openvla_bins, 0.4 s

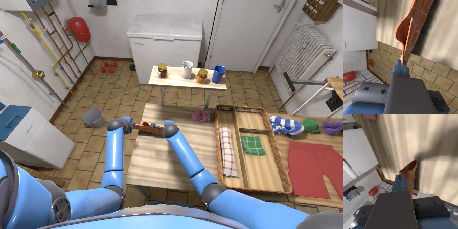R -29 81 919, -12 0 99, -8 100 -1, 2. L -245 64 947, 13 2 99, -8 100 -1, 2. Base. Head 6 54. Camera 917, 0 -58 -81

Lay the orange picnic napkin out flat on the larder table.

127 152 131 131 128 128 8 127 149 130 131 128 128 8 128 128 128 128 128
